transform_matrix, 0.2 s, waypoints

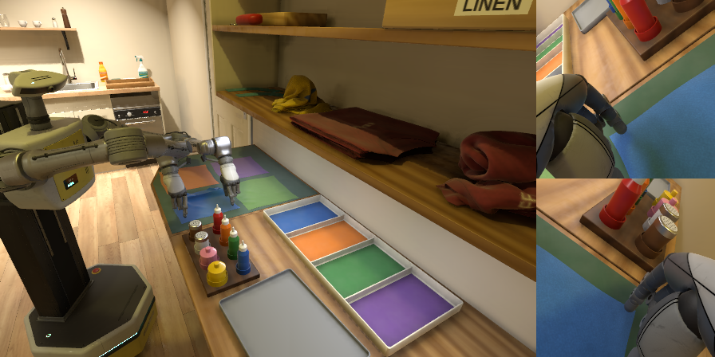R 532 -10 30, 0 -1 -100, 49 -87 1, 43, tips 12 10 134, 17 92 136, 6 47 81, -11 43 72. L 708 92 28, 0 -1 -100, -49 87 0, 41, tips 12 -11 134, 16 -91 135, 7 -47 80, -11 -44 72. Base. Camera 896 -1007 699, -1 89 -46, 100 3 2
right matrix: 0.872 0.490 0.001 0.532 0.490 -0.872 -0.008 -0.010 -0.002 0.007 -1.000 0.030; gripper: 0.043; thumb: 0.012 0.010 0.134; index: 0.017 0.092 0.136; middle: 0.006 0.047 0.081; ring: -0.011 0.043 0.072
left matrix: -0.871 -0.491 -0.001 0.708 -0.491 0.871 -0.006 0.092 0.003 -0.005 -1.000 0.028; gripper: 0.041; thumb: 0.012 -0.011 0.134; index: 0.016 -0.091 0.135; middle: 0.007 -0.047 0.080; ring: -0.011 -0.044 0.072
base: 0.000 0.000 0.000

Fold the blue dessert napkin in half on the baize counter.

right matrix: 0.871 0.491 0.002 0.532 0.491 -0.871 -0.008 -0.010 -0.002 0.008 -1.000 0.021; index: 0.017 0.091 0.136; ring: -0.012 0.043 0.071
left matrix: -0.871 -0.492 0.002 0.709 -0.492 0.871 -0.007 0.092 0.001 -0.007 -1.000 0.021; gripper: 0.043; index: 0.016 -0.092 0.135
